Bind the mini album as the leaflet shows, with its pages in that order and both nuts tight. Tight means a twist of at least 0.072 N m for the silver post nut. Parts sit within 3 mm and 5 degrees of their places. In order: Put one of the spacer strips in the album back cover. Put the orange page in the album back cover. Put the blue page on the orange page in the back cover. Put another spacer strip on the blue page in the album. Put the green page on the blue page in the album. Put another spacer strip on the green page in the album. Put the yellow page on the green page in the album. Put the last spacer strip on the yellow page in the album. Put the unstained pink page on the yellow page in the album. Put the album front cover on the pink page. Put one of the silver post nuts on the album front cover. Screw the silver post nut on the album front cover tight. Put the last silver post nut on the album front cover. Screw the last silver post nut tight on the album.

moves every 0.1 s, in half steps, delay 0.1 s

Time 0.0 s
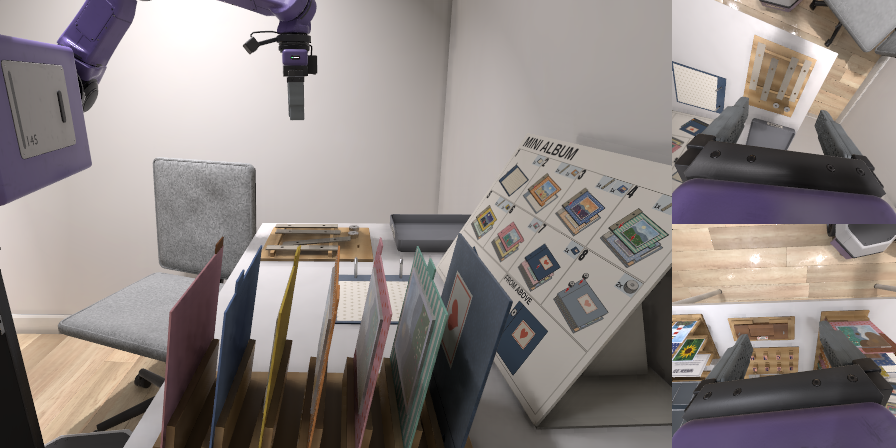C517 R439518294499600497487503599094e402440365 L478517492500600496487504599094e398444507

hold
E491498
E469492
E437484
E402476
E372469
E353464
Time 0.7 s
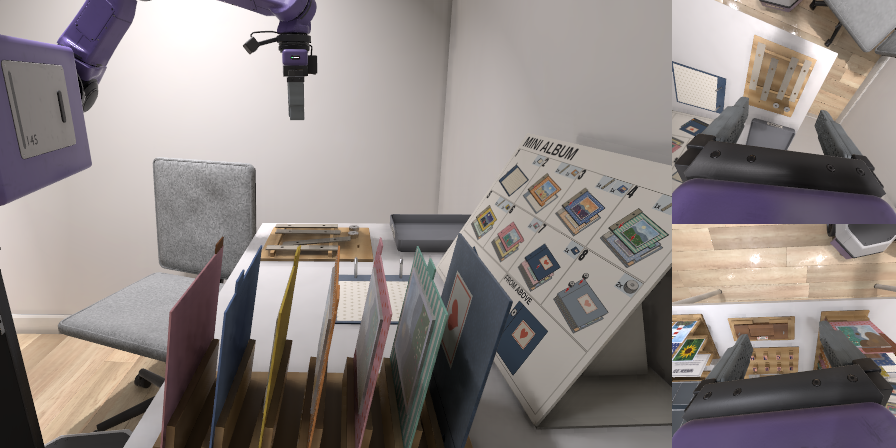C517 R439518294499600497487503599094e402440365 L478517492500600496487504599094e398444507

E347462
E355464
E375469
E406477
E443486
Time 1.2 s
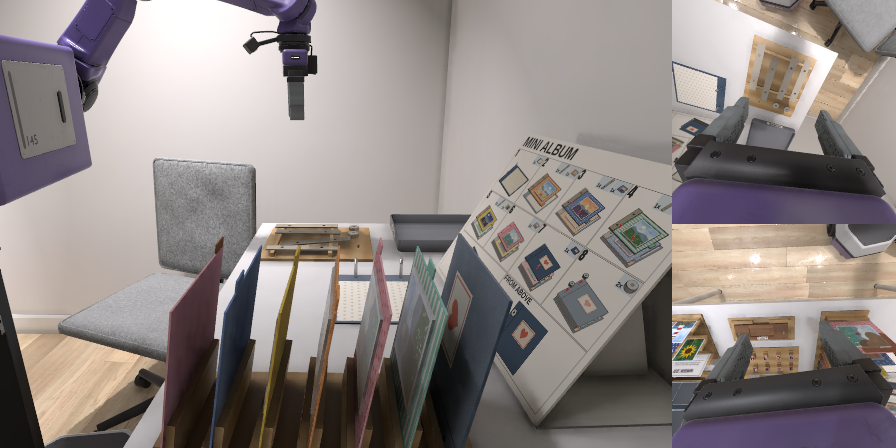C517 R439518294499600497487503599094e402440365 L478517492500600496487504599094e398444507

hold
hold
hold
hold
hold
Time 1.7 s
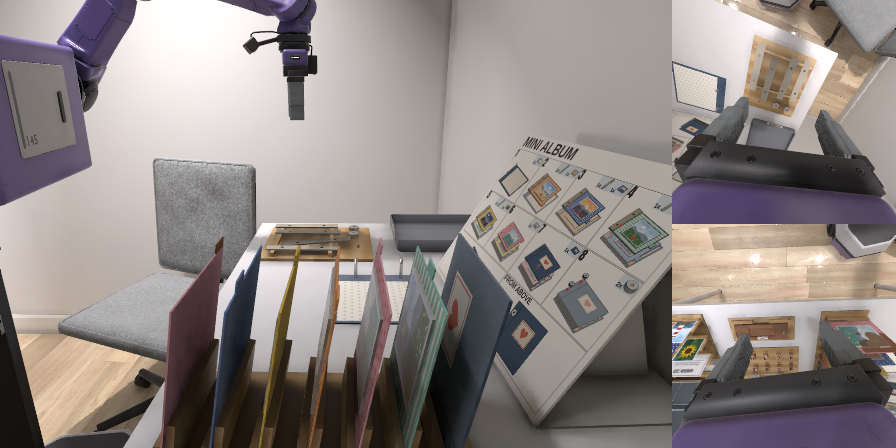C517 R439518294499600497487503599094e402440365 L478517492500600496487504599094e398444507

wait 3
R500502500498500502500
R502506500495498505500e502500502
R504510499492498508500e502500502
R506514499488496509500e500500502
R509516498485496511500e501500504
R513516499481494510500e502498509
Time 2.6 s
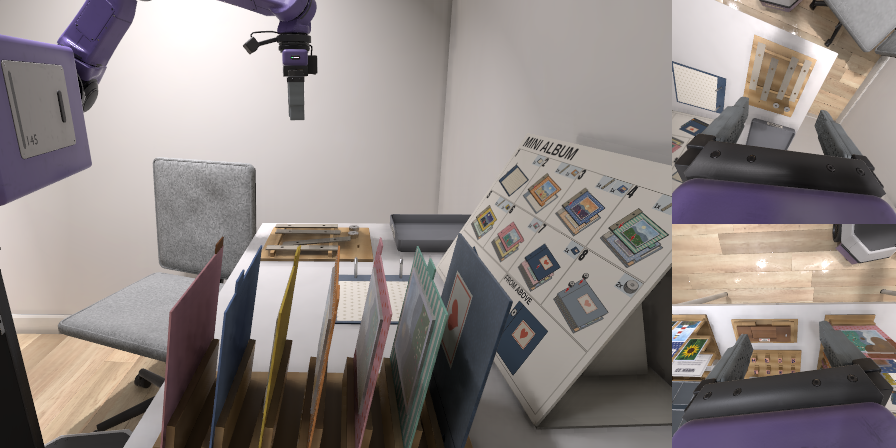C517 R440521294494599491485508598094e402440366 L478517492500600496487504599094e398444507

R517516498477490511500e504498509
R525516498473488510500e504498509
R533516497469484511500e506500510
R546514498467480509500e506500512
R559512501464474504500e505500513
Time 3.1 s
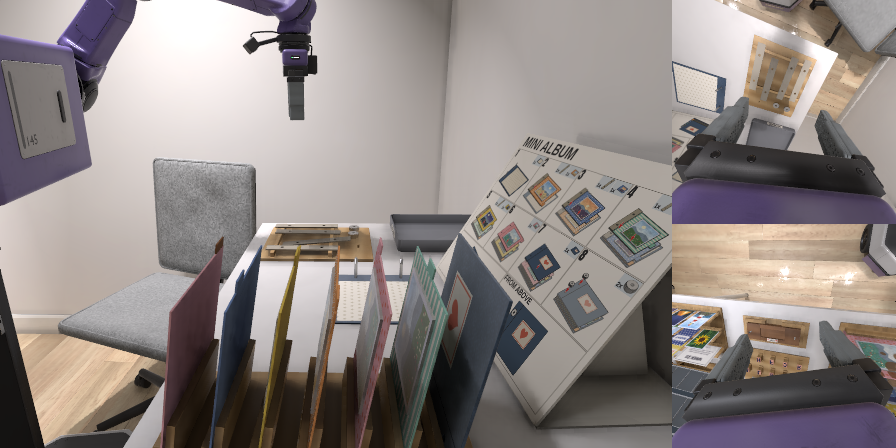C517 R446524293488595471474526593094e403440368 L478517492500600496487504599094e398444507

R574508507463468500500e505498515
R592506519462462495500e505498515
R607502533463454490500e504498517
R626500551465448484500e504498517
R639498573468440480500e504498519
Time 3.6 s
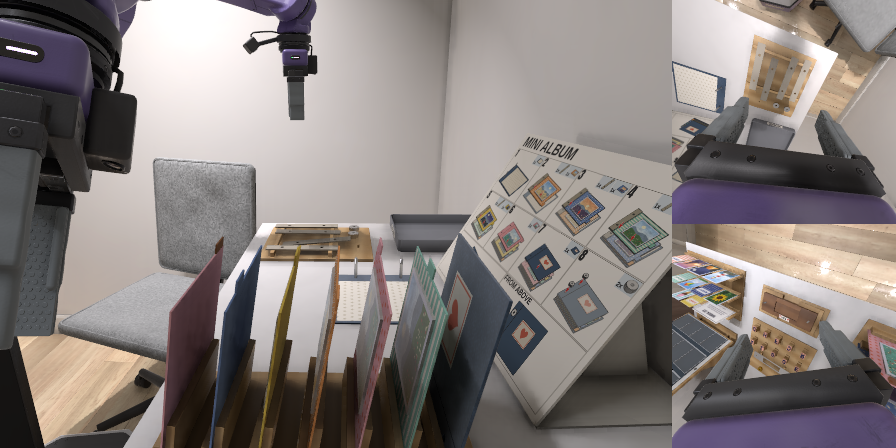C517 R465525298505583445452550572094e404440371 L478517492500600496487503599094e398444507

R651498600473434475500e504496519
R659498629482426471500e504496519
R659498657492420465500e502496519
R650494676503416460500e501498515
R629494681518418457500
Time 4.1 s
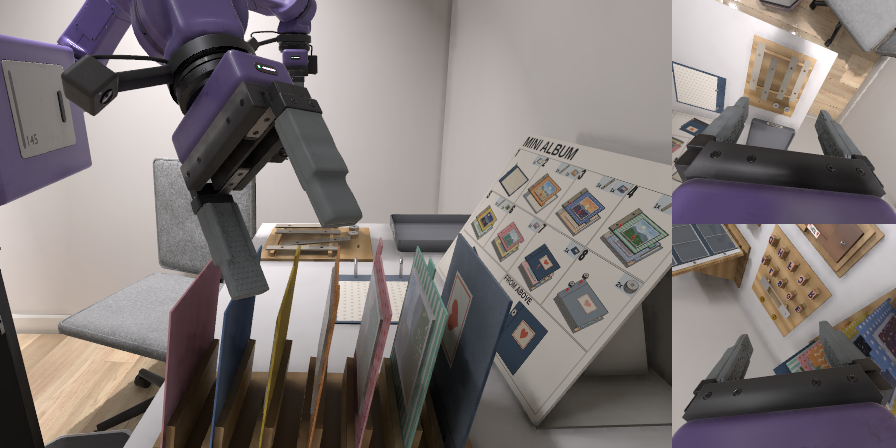C517 R498525326551570450437570534094e405440375 L478517492500600496487503599094e398444507

R601490675532422460500
R569488666541426466500e498500498
R541488663545428473500e499500496
R510492662549430484500e502500502
R486494659553432494500e503502497
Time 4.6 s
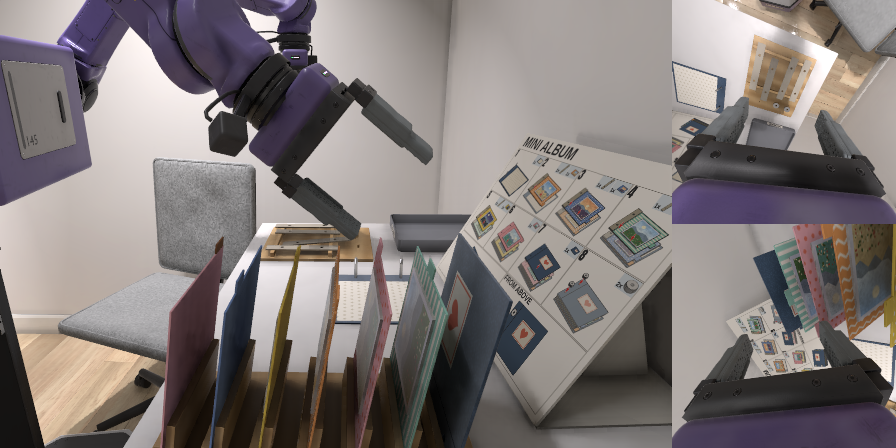C517 R512524361580560505440577521094e405440376 L478517492500600496487503599094e398444507

R463494645552436504500e505504495
R444498627553440512500e510506494
R431500605550444522500e512508494
R421502586549450530500e513512495
R413500568547456535500e515512495
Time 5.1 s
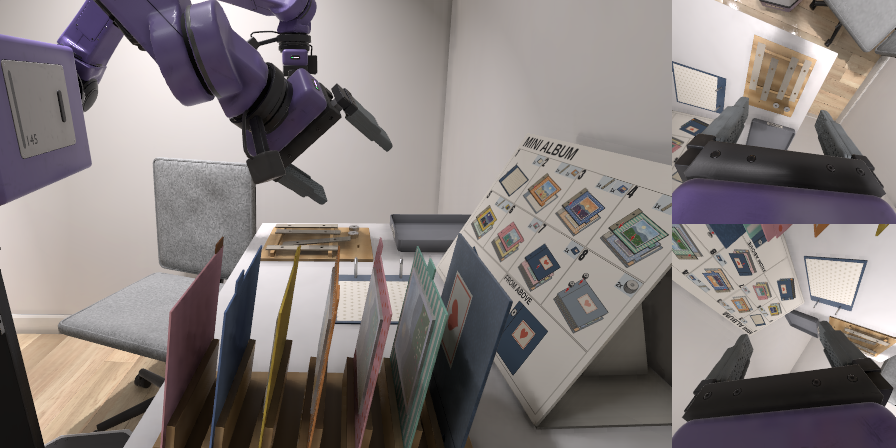C517 R501523387560555558425563518094e407441375 L478517492500600496487504599094e398444507

R409496555544460541500
R408492543539464544500e515510495
R411490531534468547500e515512497
R415488522532474548500e514512501
R423484515528478547500e513512499
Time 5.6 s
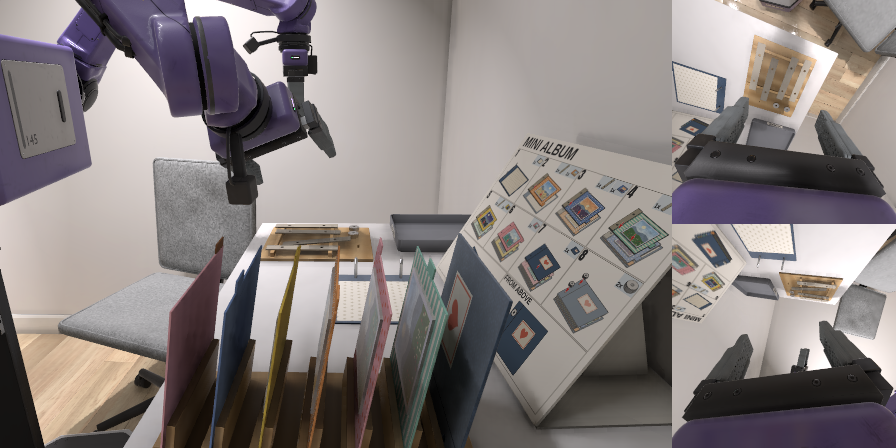C517 R482522397525549584405531510094e409442375 L478517492500600496487504599094e398444507

R432482509524480547500
R442482503521484544500e511510496
R451482501518486539500
R457484498515490534500e510506500
R466484498512492529500
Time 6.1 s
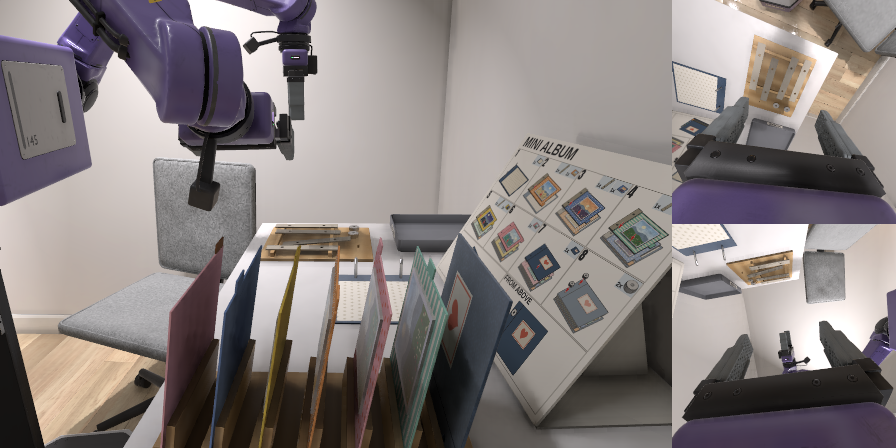C517 R470519398501540592400499501094e411444374 L478517492500600496487504599094e398444507

R474486498508494527500e508504502
R482490498508496520500
R488494497505498513500
R492496498
R496498499
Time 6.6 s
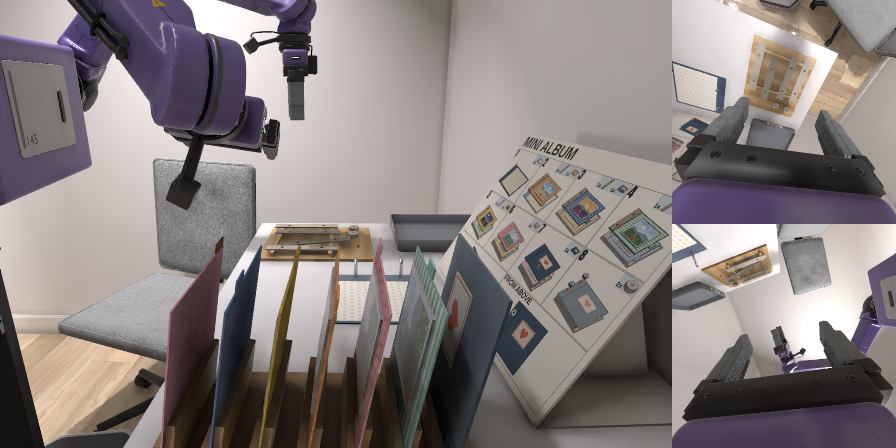C517 R466517397493535593401485498094e412445374 L478517492500600496487504599094e398444507

hold
hold
hold
B500500498
B500500493
B501500485
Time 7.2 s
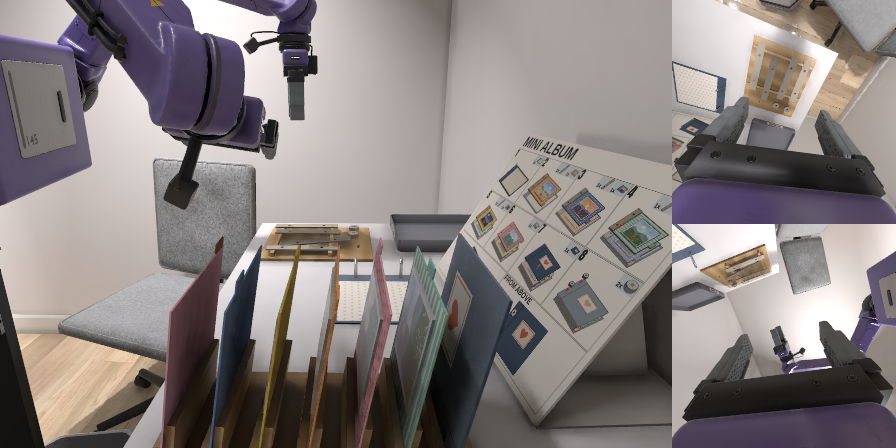C517 R465517397494535593401485499094e411444374 L478517492500600496487504599094e398444506

B502500477
B502500469
R501500496 L501500496 B502500461
B503500454
B504500447
